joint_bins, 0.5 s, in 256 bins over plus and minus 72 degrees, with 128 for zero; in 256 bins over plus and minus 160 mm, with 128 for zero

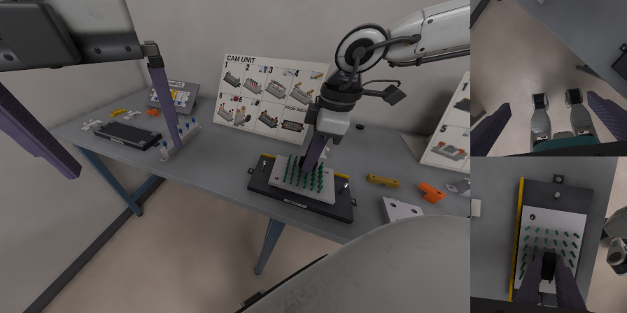R joints -1 129 5 126 -56 71 -9, 327 -342 100, 0 0 -100, -66 75 0, 20. L joints 111 14 -68 90 -67 115 -94, 371 30 249, 0 0 -100, 0 -100 0, 128. Torso joints 278. Base. Head -26 43. Camera 145 -36 402, 66 -32 -68, -44 -90 0

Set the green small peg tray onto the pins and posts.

127 128 127 129 127 126 129 0 128 128 128 128 128 128 128 255 128 128 128 128 128 128
